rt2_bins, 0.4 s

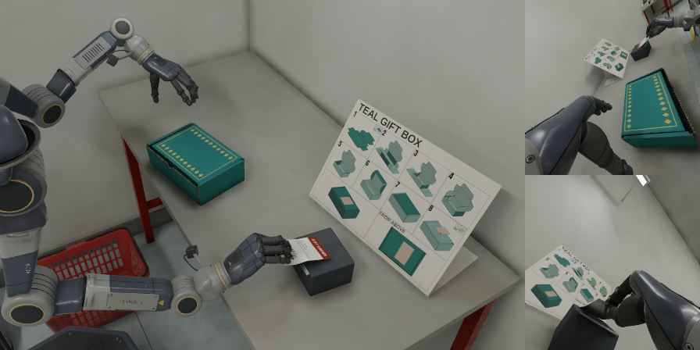R 517 -380 913, 90 -27 -35, 33 -10 94, 0, tips 15 40 124, 21 50 125, 5 53 125, -12 49 121, -27 50 109. L 602 219 967, 10 -18 -98, -47 86 -21, 96, tips 15 15 122, 21 -105 124, 4 -109 124, -13 -110 120, -29 -108 100. Base. Camera 21 -927 1774, 47 59 -66, 78 -63 0

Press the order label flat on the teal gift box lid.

0 125 130 135 128 128 128 254 128 128 128 128 128 128 128 128 128 128 128 128 128 128 128 128 128 128 128 128 128 0 128 128 128 128 128 128 128 128 128 128 128 128 128 128 128 128 128 128
